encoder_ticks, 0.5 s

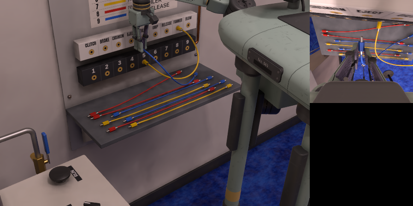R joints 23 116 -78 86 114 -102 49, 700 223 1045, 4 1 -100, 34 -94 0, 15. Torso joints 612. Base. Camera -605 657 1637, 80 -30 -53, -35 -94 -1
2307,3366,1164,3021,3344,893,2601,15,612,0,0,2048

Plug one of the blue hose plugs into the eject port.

2269,3376,1128,2936,3339,886,2615,0,611,0,0,2048
